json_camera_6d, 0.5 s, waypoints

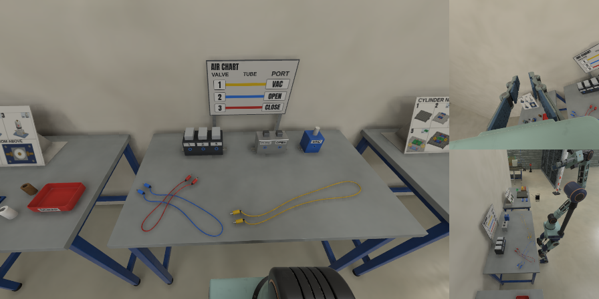R -50 -298 -46, -50 -50 71, 75 16 64, 27. Base. Head -2 43. Camera 685, 0 -73 -68
{"arm": {"position": [-0.050, -0.298, -0.046], "rotation": [0.436, -0.851, -0.293, 0.749, 0.162, 0.643], "gripper": 0.027}, "base": [0.000, 0.000, 0.000], "head": [-0.034, 0.750]}

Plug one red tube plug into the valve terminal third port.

{"arm": {"position": [0.010, -0.351, 0.111], "rotation": [0.435, -0.890, -0.139, 0.812, 0.321, 0.487], "gripper": 0.027}, "base": [0.000, 0.000, 0.000], "head": [-0.033, 0.752]}
